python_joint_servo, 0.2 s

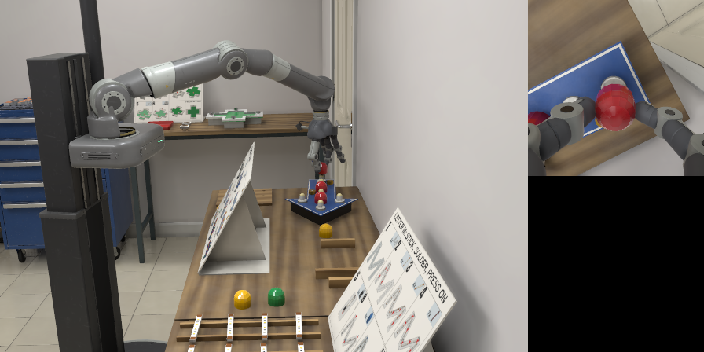R joints -32 71 20 48 -40 74 -39, 637 482 109, 1 3 -100, 41 91 3, 34, tips 0 -31 175, 30 95 176, 0 27 177, -30 103 173. Torso joints 862. Base. Camera 873 -1678 700, -20 94 -28, 98 20 -3
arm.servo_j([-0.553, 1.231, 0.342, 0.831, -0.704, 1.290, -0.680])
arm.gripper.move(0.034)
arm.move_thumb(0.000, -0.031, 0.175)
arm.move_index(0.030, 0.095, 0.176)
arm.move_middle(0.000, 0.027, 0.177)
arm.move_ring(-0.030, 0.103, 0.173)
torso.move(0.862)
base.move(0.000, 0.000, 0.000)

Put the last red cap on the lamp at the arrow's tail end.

arm.servo_j([-0.554, 1.232, 0.341, 0.827, -0.705, 1.296, -0.682])
arm.gripper.move(0.020)
arm.move_thumb(0.000, -0.012, 0.169)
arm.move_index(0.030, 0.094, 0.176)
arm.move_middle(0.000, -0.001, 0.166)
arm.move_ring(-0.030, 0.109, 0.170)
